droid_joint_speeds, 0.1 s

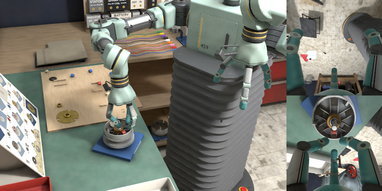R joints 84 24 -82 89 -126 104 68, 538 -59 905, 2 16 -99, -81 58 8, 28, tips 0 -22 146, 19 11 146, -19 11 146. L joints 128 53 -98 111 -107 128 -76, 401 273 1133, 0 0 -100, 0 -100 0, 142, tips 0 82 147, 71 -41 147, -71 -41 147. Torso joints 328. Base. Camera 1159 588 1601, -62 -57 -54, -68 73 2

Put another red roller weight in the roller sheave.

[0.16, -0.14, -0.20, -0.06, -0.09, 0.15, -0.05, 0.80, 0.000, 0.000, 0.000, 0.000, 0.000, 0.000, 0.000, 0.000, 0.000, 0.00, 0.00, 0.00, 0.00, 0.00, 0.00, 0.01, 0.00, 0.000, 0.000, 0.000, 0.000, 0.000, 0.000, 0.000, 0.000, 0.000, 0.000, 0.000, 0.000, 0.00]
